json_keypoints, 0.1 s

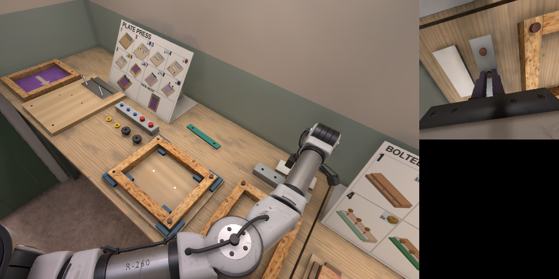R 871 -256 44, -1 0 -100, -100 -4 1, 13. Base. Camera 390 -248 644, 55 39 -74, 65 -76 8
{"arm": {"points": [872.0, -255.3, 163.6, 887.5, -254.9, 43.5, 854.9, -256.2, 43.7]}, "base": [0.0, 0.0, 0.000]}

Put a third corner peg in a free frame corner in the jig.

{"arm": {"points": [872.0, -254.9, 180.6, 881.2, -254.6, 60.5, 861.2, -255.5, 60.7]}, "base": [-0.2, 0.0, 0.000]}
